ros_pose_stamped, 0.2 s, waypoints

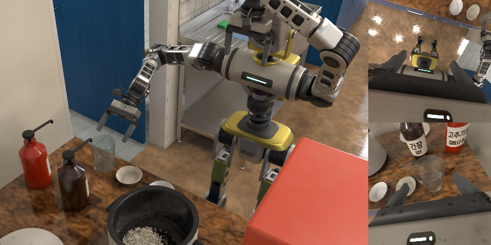R 442 -406 1026, 82 1 -57, 1 -100 0, 110. L 279 6 1404, 0 0 -100, 0 -100 0, 110. Camera 1303 384 1923, -70 -40 -59, -52 85 5
right_pose: {position: {x: 0.4423, y: -0.4057, z: 1.0262}, orientation: {x: -0.886, y: -0.005, z: -0.464, w: 0.003}}
right_gripper: {position: 0.1100}
left_pose: {position: {x: 0.2793, y: 0.0060, z: 1.4042}, orientation: {x: 1.000, y: 0.000, z: -0.001, w: 0.000}}
left_gripper: {position: 0.1100}

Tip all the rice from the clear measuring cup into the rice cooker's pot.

right_pose: {position: {x: 0.4153, y: -0.4057, z: 1.0592}, orientation: {x: -0.886, y: -0.005, z: -0.463, w: 0.002}}
left_pose: {position: {x: 0.2792, y: 0.0060, z: 1.4040}, orientation: {x: 1.000, y: 0.000, z: 0.000, w: 0.000}}
